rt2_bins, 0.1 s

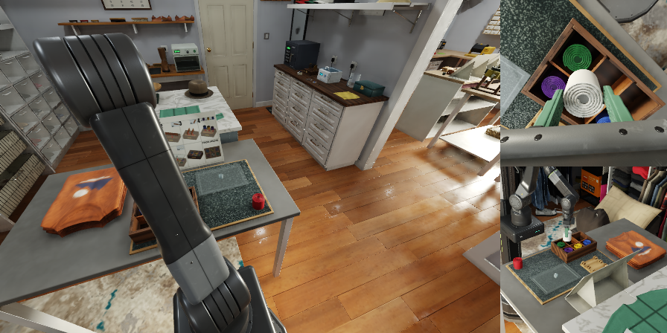R 477 95 161, 0 -1 -100, -70 71 0, 55. Base. Camera -88 -28 728, 72 -25 -64, -33 -94 0

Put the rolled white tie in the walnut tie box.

0 123 139 126 128 128 128 151 128 128 128
